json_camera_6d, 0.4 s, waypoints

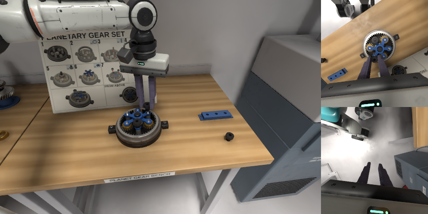R 376 225 206, 0 76 65, 28 -62 73, 30. L -44 -11 513, 0 76 65, -97 -16 18, 24. Base. Head 22 40. Camera 1273, 0 -76 -65
{"right": {"position": [0.376, 0.225, 0.206], "rotation": [-0.960, -0.180, 0.216, 0.281, -0.622, 0.730], "gripper": 0.030}, "left": {"position": [-0.044, -0.011, 0.513], "rotation": [-0.239, 0.627, -0.742, -0.971, -0.155, 0.181], "gripper": 0.024}, "base": [0.000, 0.000, 0.000], "head": [0.387, 0.702]}

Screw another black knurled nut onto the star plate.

{"right": {"position": [0.376, 0.225, 0.206], "rotation": [-0.960, -0.180, 0.216, 0.281, -0.622, 0.731], "gripper": 0.030}, "left": {"position": [-0.044, -0.009, 0.515], "rotation": [-0.228, 0.629, -0.743, -0.974, -0.148, 0.174], "gripper": 0.000}, "base": [0.000, 0.000, 0.000], "head": [0.386, 0.702]}
